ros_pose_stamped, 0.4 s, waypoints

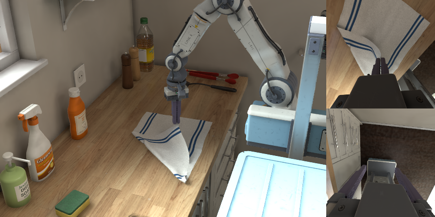R 607 54 1109, 0 0 -100, 0 -100 0, 80. L 301 539 1011, 0 1 -100, 60 -80 -1, 2. Camera -1005 106 1850, 81 30 -50, 34 -94 -2
right_pose: {position: {x: 0.6066, y: 0.0539, z: 1.1090}, orientation: {x: 1.000, y: 0.000, z: 0.000, w: 0.000}}
right_gripper: {position: 0.0800}
left_pose: {position: {x: 0.3010, y: 0.5393, z: 1.0106}, orientation: {x: -0.949, y: -0.316, z: -0.001, w: 0.003}}
left_gripper: {position: 0.0015}

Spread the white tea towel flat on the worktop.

right_pose: {position: {x: 0.6065, y: 0.0538, z: 1.1092}, orientation: {x: 1.000, y: 0.000, z: 0.000, w: 0.000}}
left_pose: {position: {x: 0.2169, y: 0.5986, z: 1.0570}, orientation: {x: -0.949, y: -0.317, z: 0.002, w: 0.001}}
left_gripper: {position: 0.0000}
